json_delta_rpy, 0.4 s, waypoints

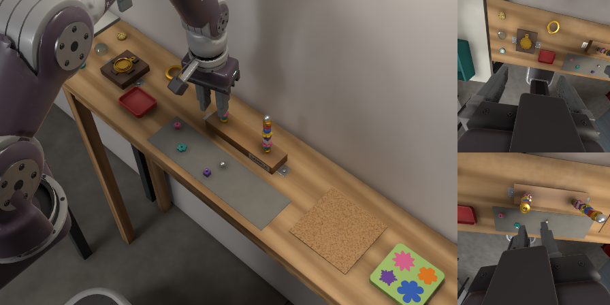R 494 -90 127, 0 0 -100, 30 -96 0, 28. L 490 188 258, 0 0 -100, 0 -100 0, 94. Base. Camera -2 -655 976, 41 44 -80, 69 -72 -5

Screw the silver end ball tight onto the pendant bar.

{"right": {"position": {"x": -30.6, "y": -41.6, "z": -58.6}, "rotation": {"roll": 0.3, "pitch": 0.1, "yaw": 25.4}}, "left": {"position": {"x": 0.3, "y": -0.1, "z": -0.1}, "rotation": {"roll": 0.1, "pitch": 0.0, "yaw": 0.0}}, "base": {"forward": -0.1, "left": -0.1, "turn_left": 0.0}}
